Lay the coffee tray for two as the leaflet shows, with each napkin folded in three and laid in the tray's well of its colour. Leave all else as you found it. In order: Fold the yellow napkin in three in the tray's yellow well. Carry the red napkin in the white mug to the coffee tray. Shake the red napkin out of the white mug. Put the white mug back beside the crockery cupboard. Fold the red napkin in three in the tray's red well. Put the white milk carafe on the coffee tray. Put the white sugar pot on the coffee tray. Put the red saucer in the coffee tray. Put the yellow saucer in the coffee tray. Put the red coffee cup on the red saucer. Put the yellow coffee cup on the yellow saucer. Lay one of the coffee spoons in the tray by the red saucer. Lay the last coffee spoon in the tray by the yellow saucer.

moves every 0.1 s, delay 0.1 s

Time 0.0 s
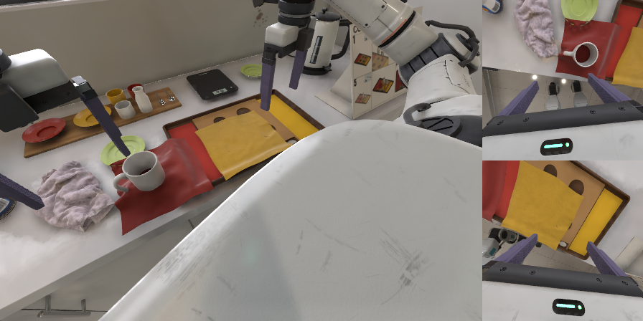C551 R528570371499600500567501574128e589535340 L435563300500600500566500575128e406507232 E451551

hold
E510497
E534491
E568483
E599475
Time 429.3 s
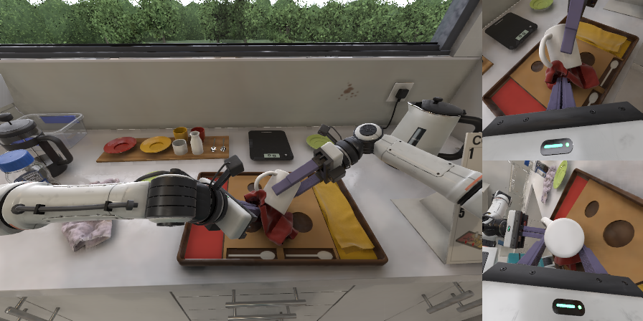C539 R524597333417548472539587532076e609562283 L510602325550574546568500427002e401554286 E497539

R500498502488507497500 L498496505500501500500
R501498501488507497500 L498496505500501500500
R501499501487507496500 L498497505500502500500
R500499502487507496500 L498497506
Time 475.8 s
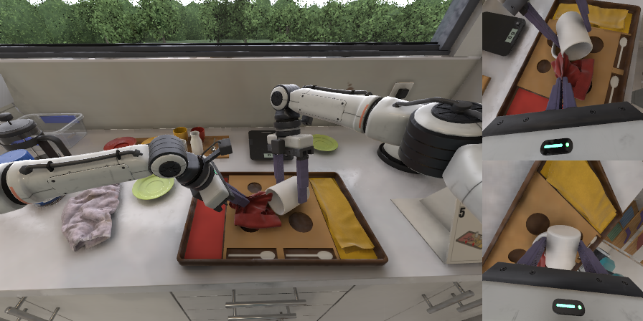C539 R536605339512591459546459421077e569535304 L503607336552581528545502411003e399550286 E497539

R527499508 L475509504
R527499507 L475509505
R527499506 L474508506
L474508507
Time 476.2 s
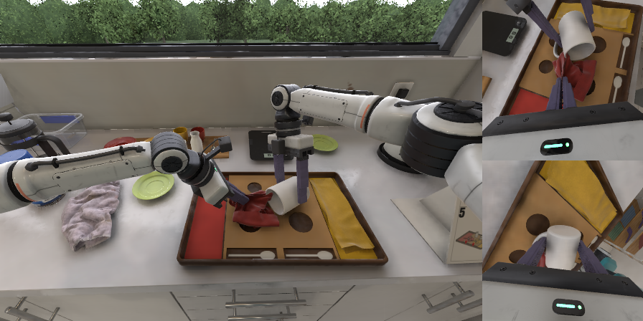C539 R536605339511591460544460420077e569535304 L503607338552581527545501410004e400550286 E497539

R526498505 L474508508498496508500
R526499504 L474508509e496491499
R526499503 L474508509
L474508508
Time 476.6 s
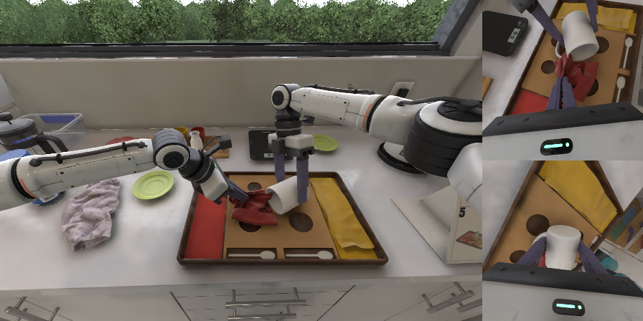C539 R536605339511591461543460419077e570535304 L503608340552582526544500410004e401549287 E497539

hold
hold
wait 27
R525499504 L475507502
L477507498
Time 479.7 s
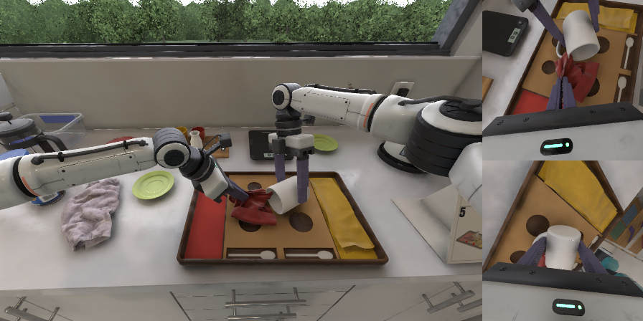C539 R537605339511591461543460419077e570534304 L503607340552582526544500410004e401549287 E497539

R525499504 L478508496
R525499505 L479508495
R524499506 L480507494
L481507493
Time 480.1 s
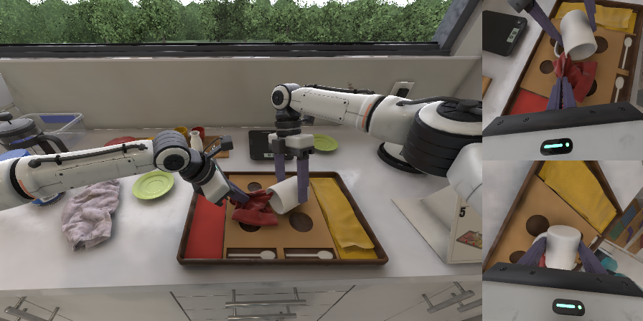C539 R537605339512591460544459420077e569535304 L504607338551582527545501411004e401549287 E497539

R523498507 L481507492
R522498508 L482508491
L483508490
L484508489
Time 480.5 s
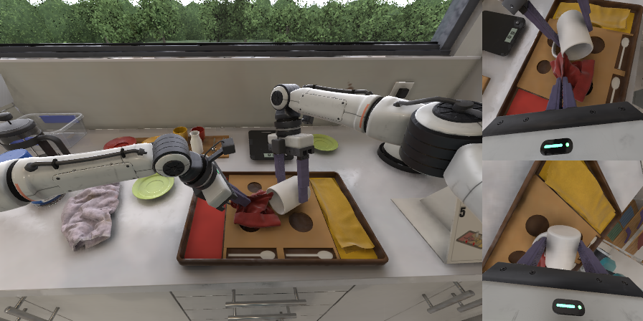C539 R537605339513591460544458421077e568535304 L504607336550582528546502411003e400549287 E497539

R521499509 L485508488
L486508488
R520498511 L487508487
L489508486
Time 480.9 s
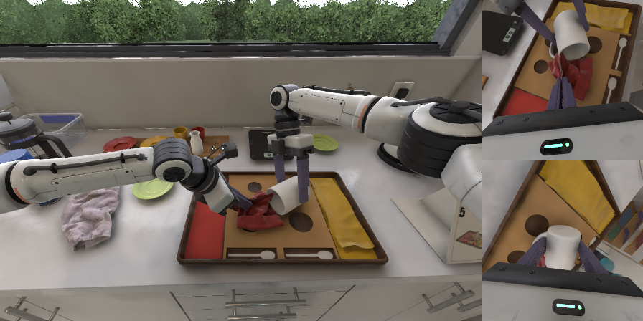C539 R537605339514590459545458422077e568535304 L505607333550582529547503412003e401549287 E497539

R520499512 L490508485
L491508484
R519499513 L491508483
L493507483
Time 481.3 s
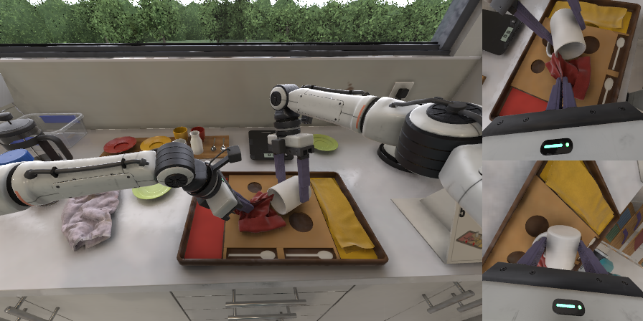C539 R538603340514590459546457423077e567533306 L506606332548582530548504413003e402547288 E497539

L494507483
R516500513 L494507482
L493507483
hold
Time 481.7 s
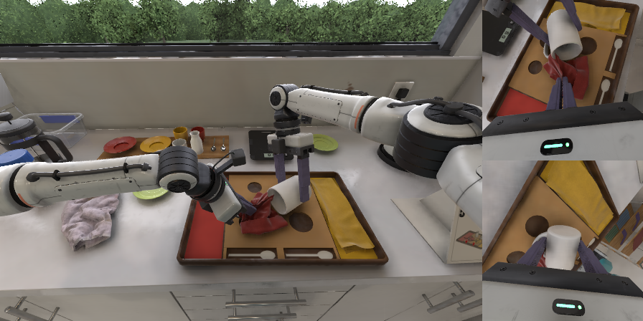C539 R538605339515590458547456423077e566536304 L508608329548582531549505413004e402549288 E497539

hold
hold
R516498513 L491507486
R516496512 L490508485
R515495513
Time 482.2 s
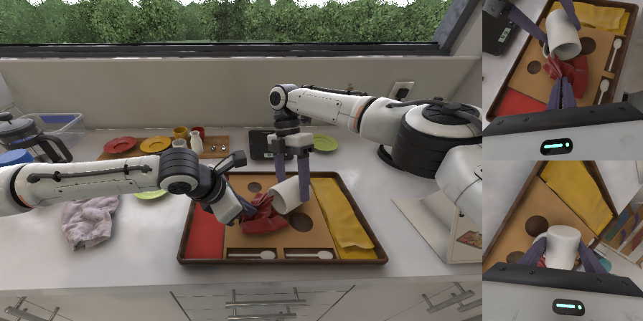C539 R538605339515589457546455423077e566536304 L508608329548582531549505413004e402549288 E497539

R515493514 L490508486
R515493514 L490509486
R515493514
R514492514 L489509485
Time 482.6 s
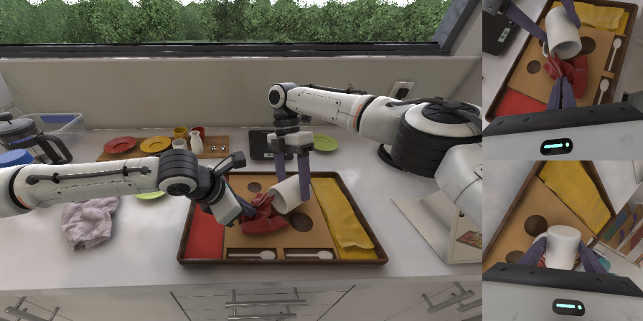C539 R538603339516589457546455423077e566535304 L508608328548582531549505413004e402550288 E497539

R514491514 L489509485
R515491513 L489510486
R516491513 L489511486
R516491514 L488511486
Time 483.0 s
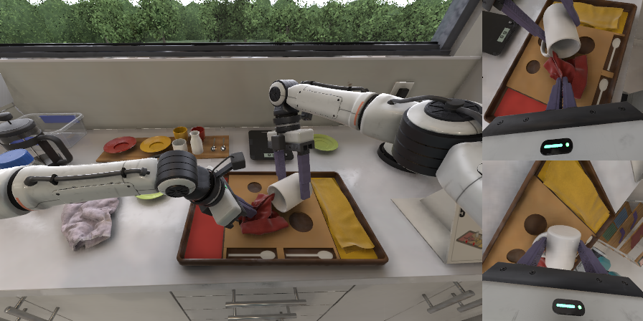C539 R538601339515589457545455423077e566534304 L508609328549582531548505413004e402550287 E497539

R515491514 L488512486
L488512486
hold
hold
hold
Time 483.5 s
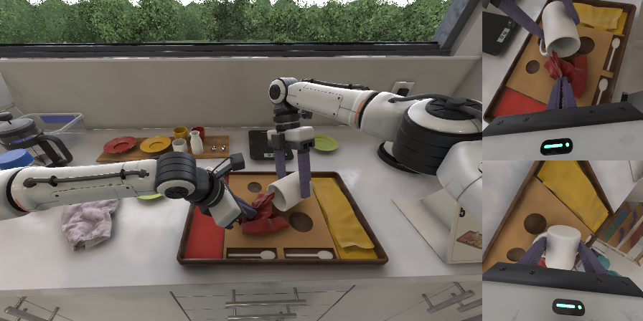C539 R537601339515589457545455423077e566534304 L508609328549581531548505413004e401550287 E497539

hold
R516494515 L489511485
L491511483
R516493514 L492512482
L493512481
R515493515 L494512481
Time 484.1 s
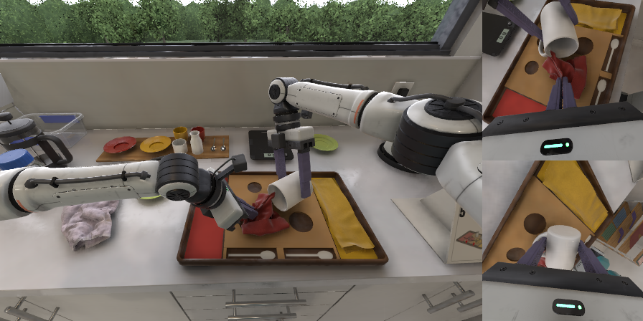C539 R538600339516589457545455423077e566534304 L509609326549581532549505413004e402550288 E497539

R514493516 L494512481
L494512480
R513493515 L494511479e503495502
L495511479
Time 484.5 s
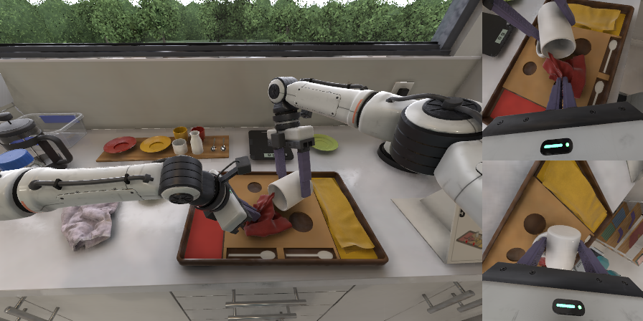C539 R538600339516588456545454424077e565534304 L510609325548581532549505413004e403550288 E497539

R513493516 L496512478
L496512478
R512493517 L496512477
R511493517 L497512477
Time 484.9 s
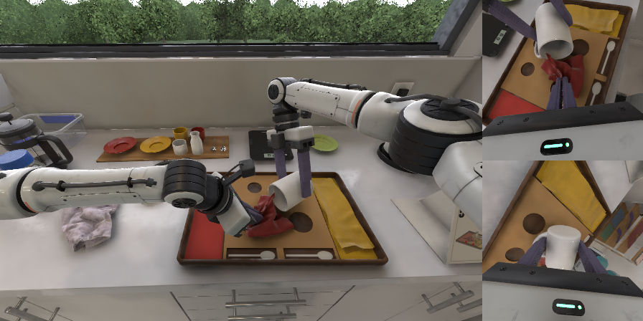C539 R538600338517588456545453424077e564534304 L512609324548581533550506414004e405550289 E497539

R511493517 L497512477
R511493518 L496511477
hold
hold
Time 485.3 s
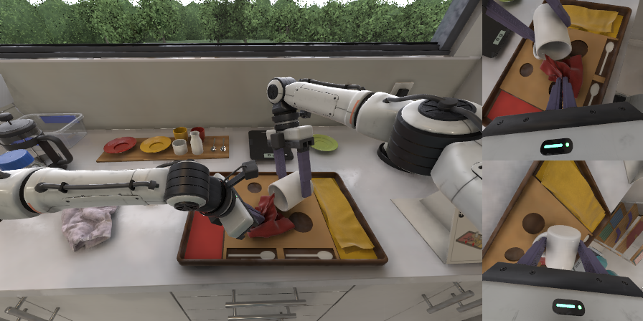C539 R538600338517588455545453425077e564534304 L513609323547582534550506414004e406550289 E497539

L495512479
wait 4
R511492517 L493512481
R511490517 L492512483
R511489517 L491512484
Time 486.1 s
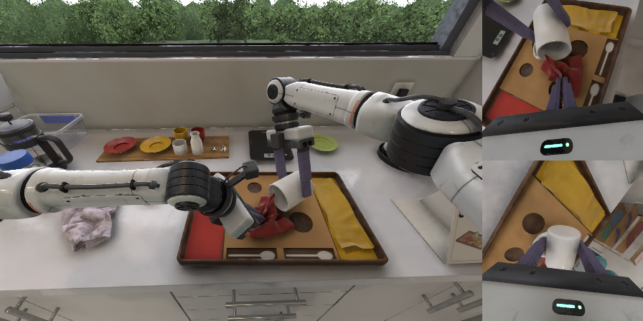C539 R538599338518588456545453424077e564534304 L513609324547582533550506414004e405550289 E497539

R511489516 L490512485
R511489515 L490513486
R511489515 L490513487
R511489515 L489513488
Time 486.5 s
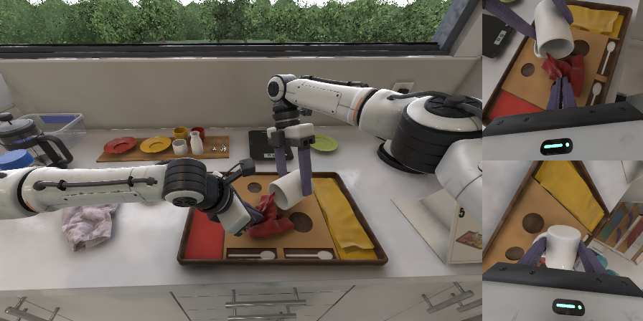C539 R538598338517588457544454423077e565533304 L512609325548581532549506413004e404550289 E497539

R511489514 L489514488
R511488513 L488514489
R511488513 L488514490
R511488513 L488514491
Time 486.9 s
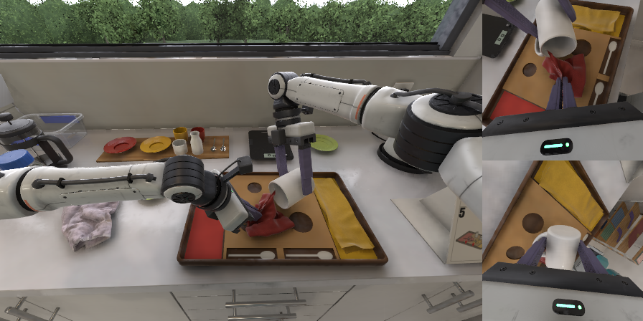C539 R538597338517589457544454422077e566532304 L511609326549581532549505413004e404550288 E497539

R511488512 L487514491
R511487512 L487514491
R511487511 L487515492
R512487511 L486515493
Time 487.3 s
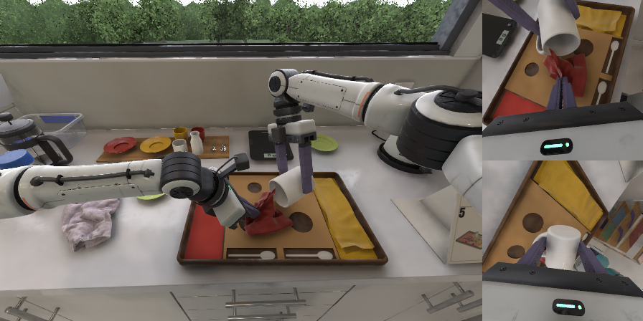C539 R538595338517589458543455422077e566531304 L510608328549581531548504412004e403550288 E497539

R512488511 L486515493
L486516492
R512490510
R512490510
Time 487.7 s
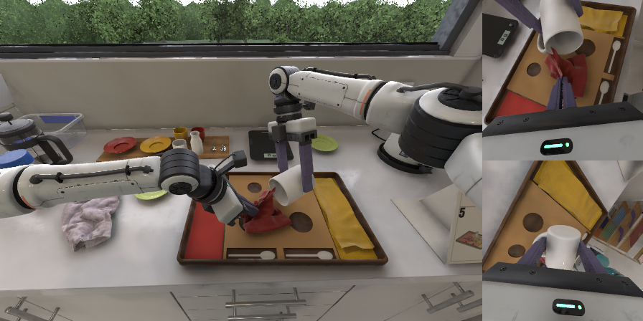C539 R538594339517589458542455421077e567531304 L509608329550581531548504412004e402550288 E497539

L488516489
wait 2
L486516490
R513489511 L484517491
L484517491
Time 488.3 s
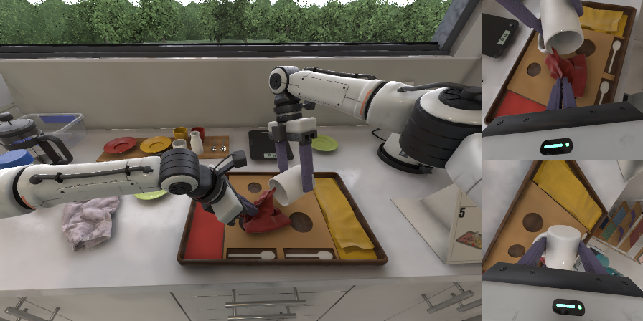C539 R538594338517589458543455421077e567531304 L509608329550581531548504412004e402550288 E497539

R514489510 L483517491
L482518491
R515489511 L482518491
L481519491
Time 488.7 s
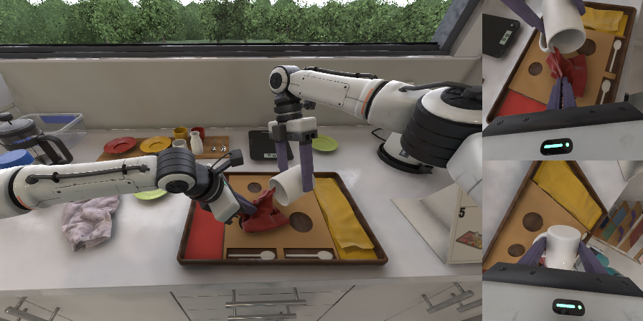C539 R537594338516590458543456421077e567530304 L508608330551581531547504412003e401550287 E497539

R516489511 L481519491
R517488511 L480520491
L479520491
R518488511e504488498 L478520491
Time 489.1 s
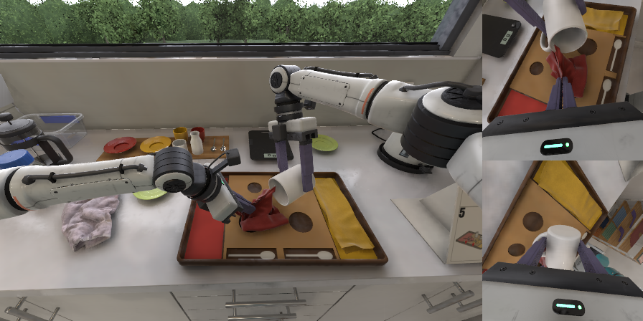C539 R537594338516590458543456421077e567530304 L507608331551580531547504412004e400550286 E497539

L478521491
L479521491
R519488511
hold
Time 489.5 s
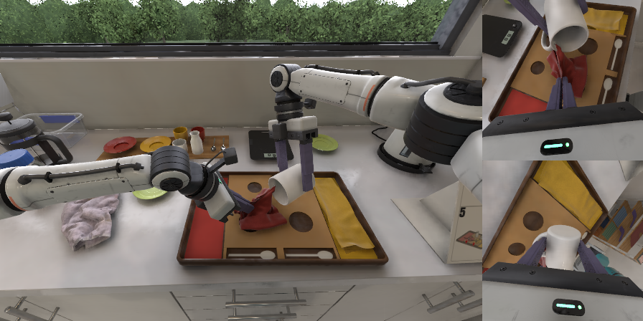C539 R537593338515590458543456421077e567529303 L506607331552580531547504412004e399550286 E497539

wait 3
R518488511 L483521489
L485521488e504496503
R517487511 L487521488e506496504
R516487511 L489521488
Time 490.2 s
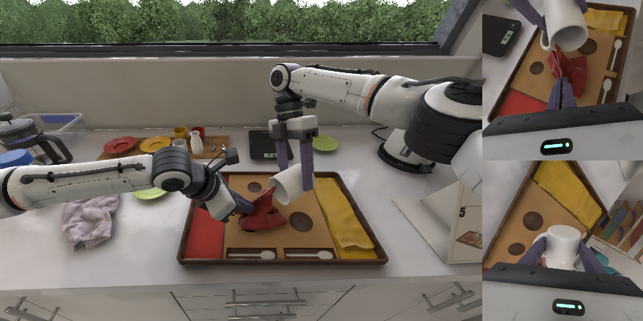C539 R537593338516590458543456421077e567529303 L507608330551580531547504412004e400550287 E497539

R515487511 L490521488
R514487510 L491521487
R512488510 L492520487
L492519487
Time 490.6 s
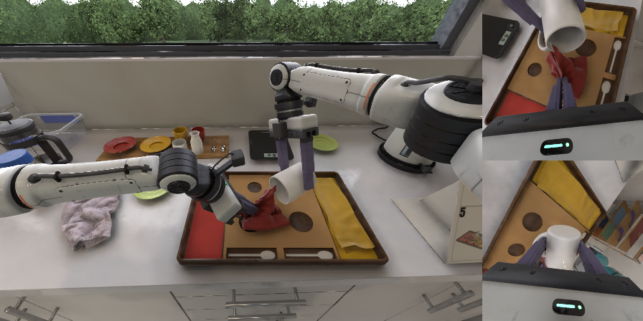C539 R538592338517589459542455421077e567528303 L509608330550581531547504412004e403550288 E497539

R511488510 L494519488
R510488510 L495518487
R508488510 L496518487
R507488510 L496517487
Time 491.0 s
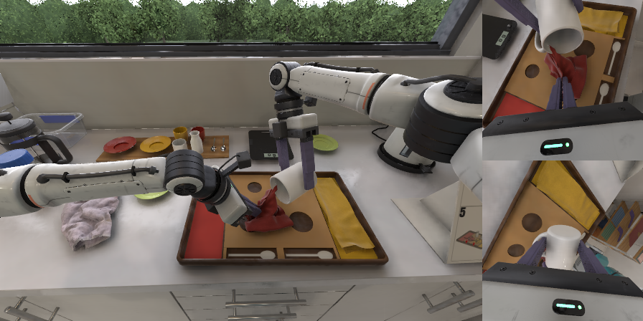C539 R538592338518589459542455421077e566528303 L512609329549581531548504412004e405550289 E497539

R507488509 L497517487
R507488509 L498517487
hold
hold
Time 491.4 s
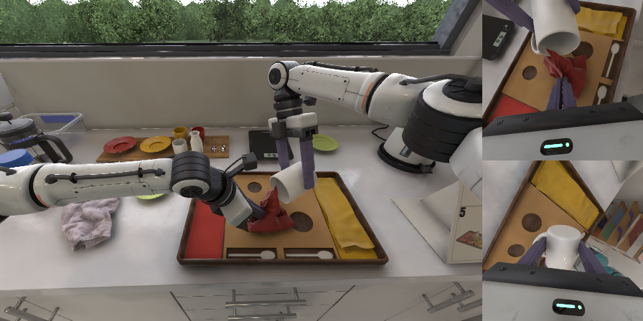C539 R538591338518589459541455421077e566528303 L514609328548582531548504413004e407550290 E497539

hold
hold
R506489510
hold
hold
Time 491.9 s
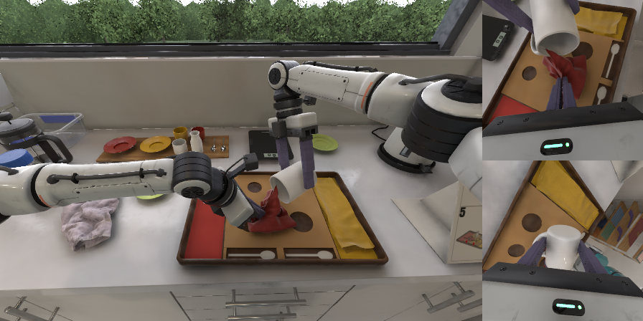C539 R538591338518589458541455421077e566528303 L514609328548582531548504413004e407550290 E497539

L493516488
hold
R506489509
hold
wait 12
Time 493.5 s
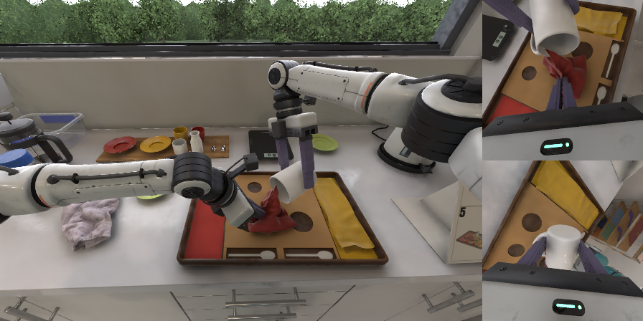C539 R538591338518589458541455421077e566528303 L514609328548582531548504413004e407550290 E497539

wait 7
R506488509 L495516489
L497516488
R506487509 L498516488
L498515488
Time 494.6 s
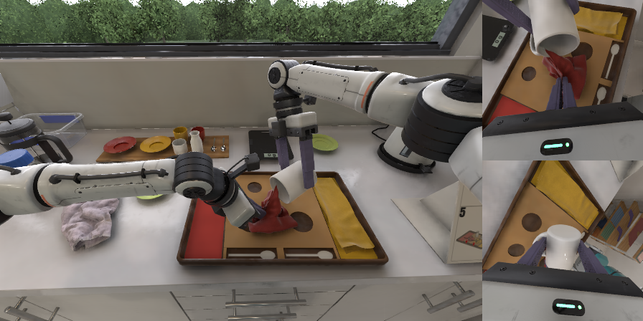C539 R538591338518589459541455421077e566528303 L515610328548582531548504413004e408551291 E497539

R505487509 L499515488
R504487509 L499516489
R504487509 L499516489
R503487509 L499515488
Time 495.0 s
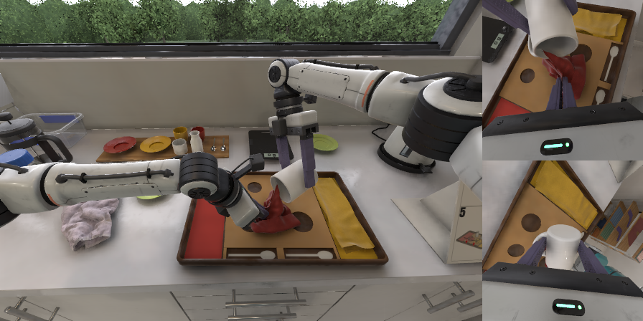C539 R538590338519589459540454421077e566527303 L516610328548582531549505413004e410551291 E497539

R503487508 L500515487
R502487508 L500516488
R502487508 L501516488
R502487509 L501515488
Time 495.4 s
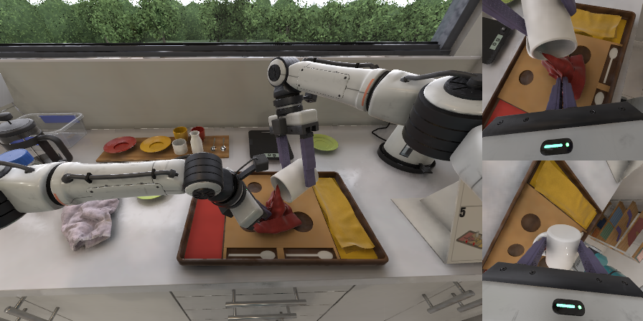C539 R538589338519589459540454420077e565527303 L518610328548582531549505413004e412551292 E497539

R502487508 L501515488
R501487508 L502515487
hold
hold
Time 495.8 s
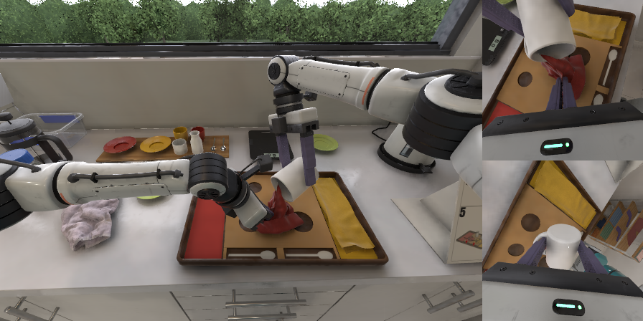C539 R538588338520589459539454420077e565527303 L520610327547582531549505413004e413551293 E497539

hold
hold
hold
hold
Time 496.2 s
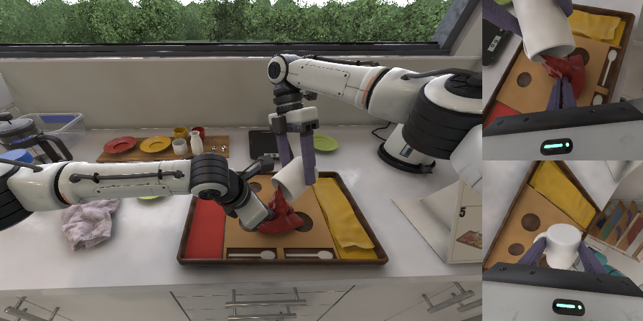C539 R538588338519589459540454420077e565527303 L520610327547583531549505413004e413551293 E497539

hold
hold
hold
hold
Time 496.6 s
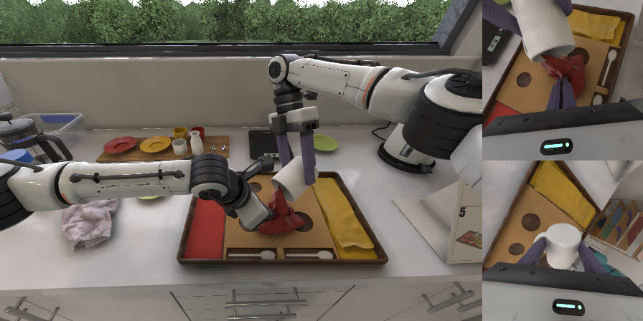C539 R538588338519589459540455420077e565527303 L520610327547583531549505413004e413551293 E497539

R503490507 L494514491
R504489507 L491513492
R505490507 L489512493
R505490507 L487512494
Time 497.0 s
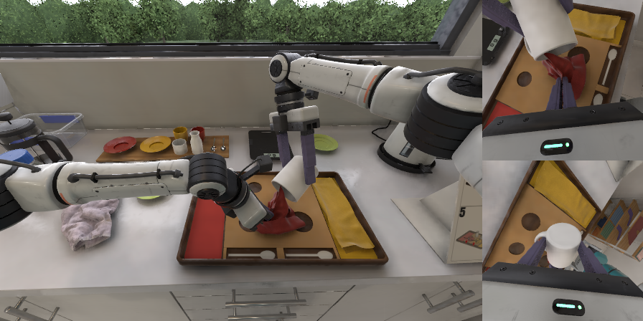C539 R538587338518589459540455420076e566526303 L519610327547583530548504413004e412551292 E497539

R506489507 L487512494
R507489507e503489498 L486513494
R507489507e502487497 L485513495
R508488507e502488498 L485513495e496496499
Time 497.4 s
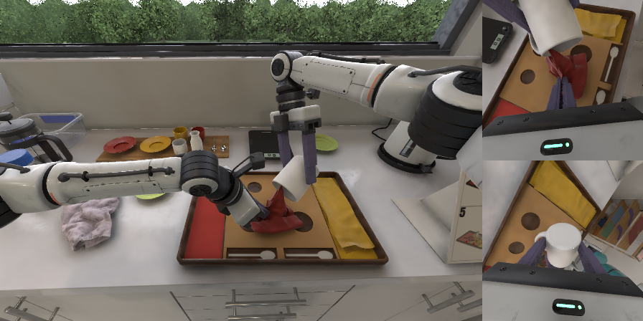C539 R538587338517589458540455420076e567525303 L516609329549582530548504412004e409551291 E497539

R509488507e503490498 L484514495
R510488507 L483515495
L482515496
R511488508 L482516497
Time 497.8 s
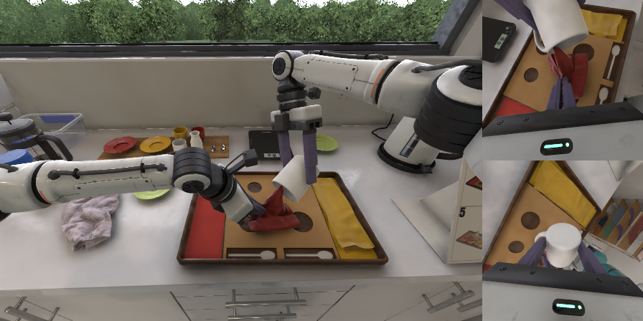C539 R538586338516590459541456420076e567524303 L513608330550581530547504412004e406550290 E497539

R512487508 L482516498
R513487507 L481517499
R514486507 L479517500
R515486507 L479518500
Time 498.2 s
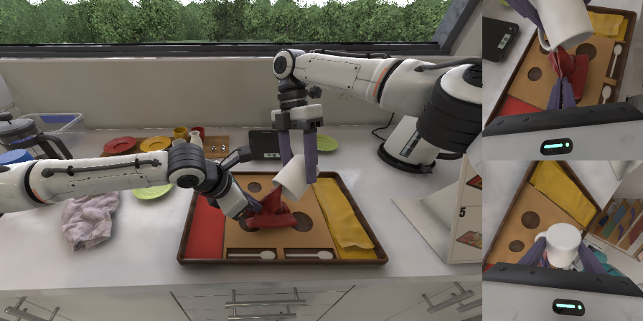C539 R538586338515590459541457420076e568523302 L512607332551581530547503412004e405549289 E497539

R515486506 L478519500
R516486506 L476520501
R517486506 L475520501
R518486506502502494490 L475521501
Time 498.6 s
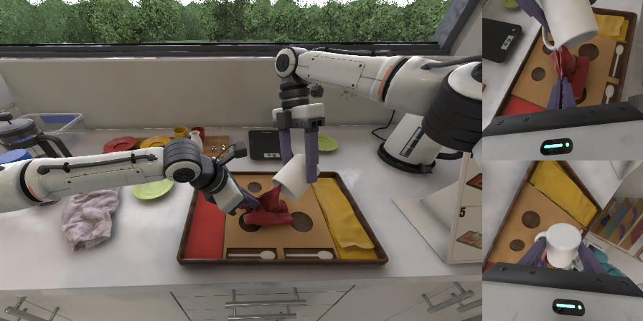C539 R538585338513591460542458419076e570523302 L510606334552580529546503411004e403549288 E497539

L476521500
hold
hold
hold
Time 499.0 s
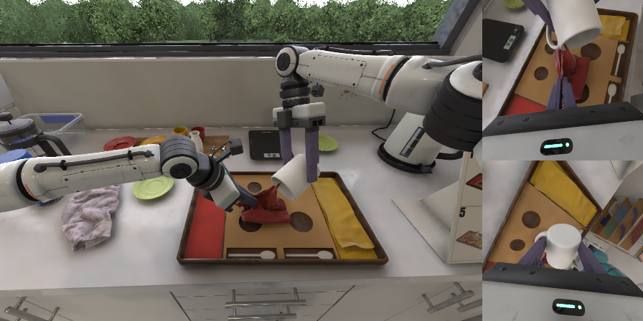C539 R538585338513591460542458419075e570523302 L509606335553580529545503411004e403549288 E497539

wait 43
L479522496
hold
hold
hold
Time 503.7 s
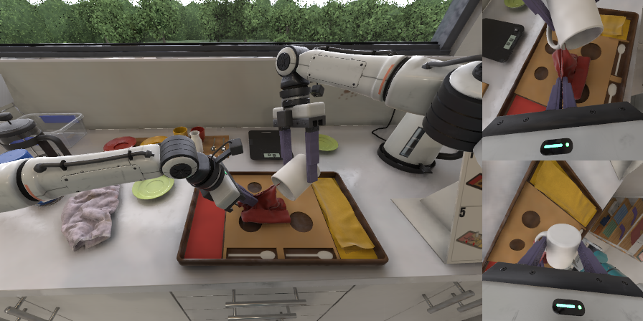C539 R538585338513590460542458420075e569523302 L509606335552580529546503411004e403549288 E497539

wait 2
R517487505 L480522499
L481523501
R516486505 L481522502
L481522503
R515486504 L482522503
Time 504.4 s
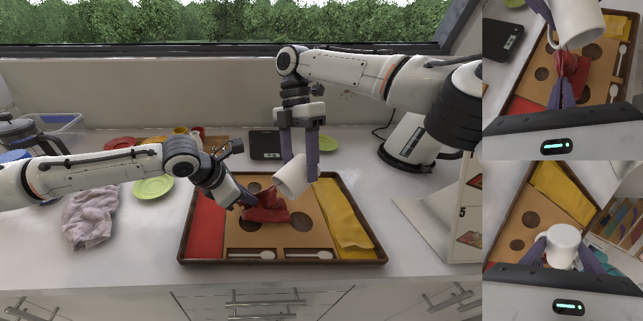C539 R538584338514591460541458419075e570522302 L510606337552580529545502411004e404549289 E497539

Re500488497 L482522504
R515486503 L482522505
R514486502 L482522505
R514486502 L482522505
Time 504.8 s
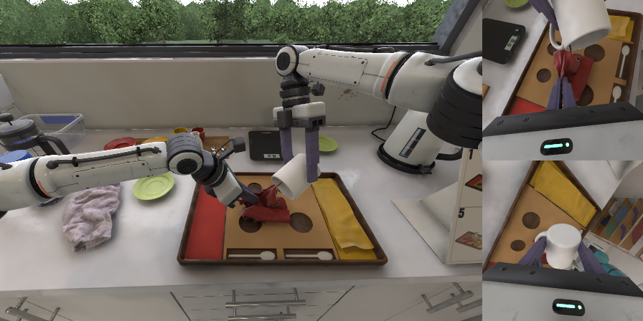C539 R539587337514591461541459418075e571523301 L512610338552581528545502411004e407552288 E497539

R513486502 L482522506
R513486501 L482522506
R512486501 L482522506
hold
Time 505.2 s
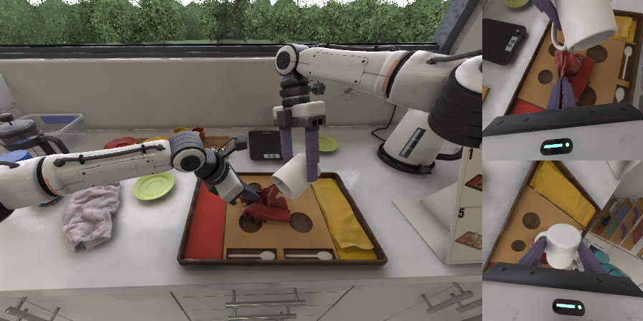C539 R540586337515591462540459418075e571523301 L512610340552581528545502411004e408552289 E497539

R513486500
hold
hold
hold
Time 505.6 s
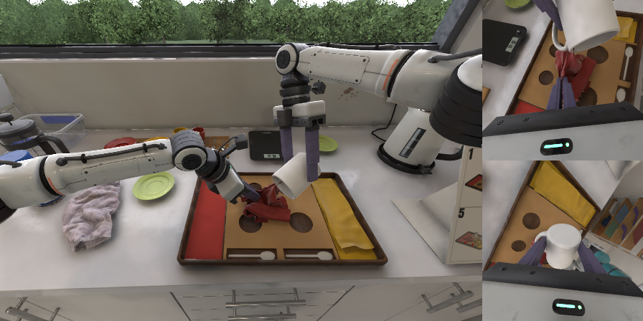C539 R540586337515591462540459418075e571523301 L513610340552581528545502411004e409552289 E497539

hold
R511490500e497493498 L481521502
R511492500 L482520501
R510493501 L484519501
R510494501 L485517501
